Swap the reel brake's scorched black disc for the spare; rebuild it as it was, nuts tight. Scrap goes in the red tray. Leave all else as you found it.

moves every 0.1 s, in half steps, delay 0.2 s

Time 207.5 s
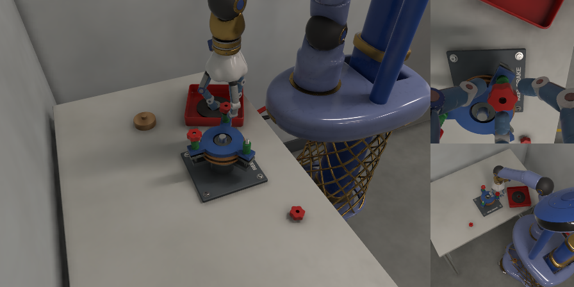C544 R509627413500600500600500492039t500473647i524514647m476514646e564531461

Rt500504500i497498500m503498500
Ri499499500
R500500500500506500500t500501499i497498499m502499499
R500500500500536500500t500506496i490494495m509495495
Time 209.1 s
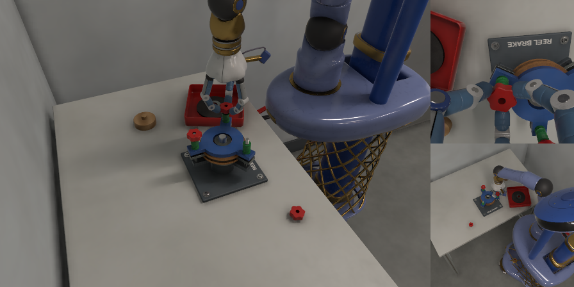C544 R509627412500600500466500406026t500479645i518510646m481511645e566531460

R500498500500618500500
R500498500500618500500
R500498500500618500500
R500500500500618500500e509500490
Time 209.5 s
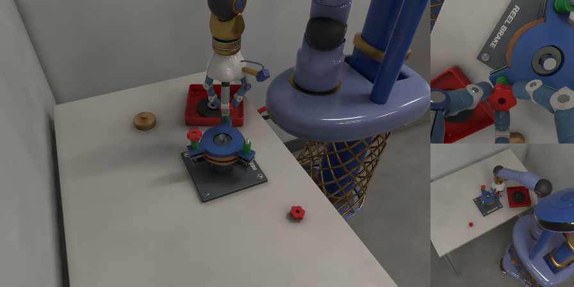C544 R508627412500600500405500467026t500479645i518510646m481511645e567531459

R500500500500618500500
R502498501500616500500
R500498500500616500500m514491493
R500500500500618500500
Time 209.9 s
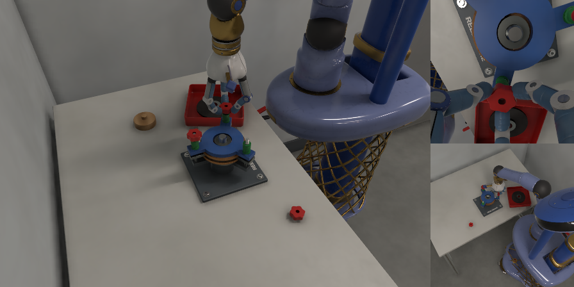C544 R508627412500600500415500553026t500479645i517510646m481511646e568532457

R502500501502618501500
R502498501502618501500
R500498500500616500500
R500498500499606502500e512502489
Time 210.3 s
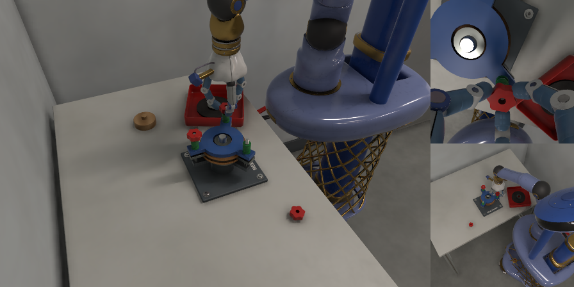C544 R508628413500600500488500599026t500479645i518510646m482511645e569532455

R500498500499588502500
R500498500500552500500
Rt500510496i485494493m513490493
Rt500508497i488496494m511491494
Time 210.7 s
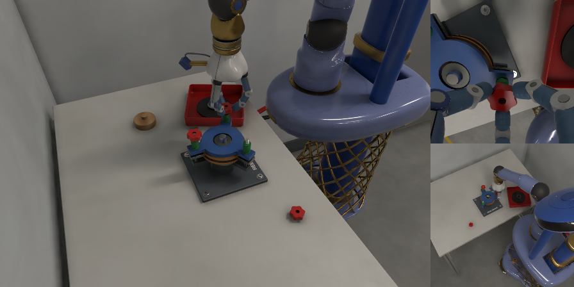C544 R508628413500600500557500582026t500479645i518510646m482511645e571532454

Rt500506498i490497496m508492496
Rt500505498i493497497m506495497
Rt500502499i498499499m503498499
Rt500500499i501500500m500501500
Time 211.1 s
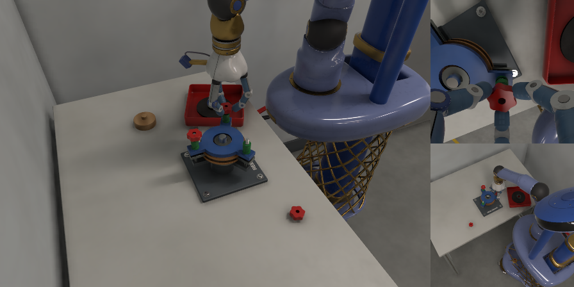C544 R508627413500600500559500581027t500478646i517511646m481511646e571532453

R500500500t500499500i501500500m500501500
R500500500500494500500t500498500i501501500m499501500
R500500500500464500500t500498500i502501500m498501500
R500500500500428500500t500496500i503502500m497502500
R500500500500402500500t500498500m498501500
R502500501500388500500t500498500i503501500m498501500
